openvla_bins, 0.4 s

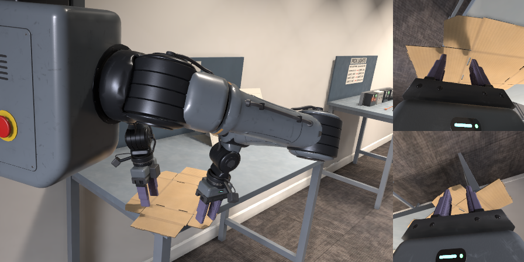R 29 257 1087, -24 89 39, -77 7 -63, 36. L -151 215 1167, 12 94 33, 30 -35 89, 56. Base. Camera 1449, 9 -95 -29

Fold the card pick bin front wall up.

149 125 153 98 195 203 98 160 123 161 102 138 101 152 128 128 128
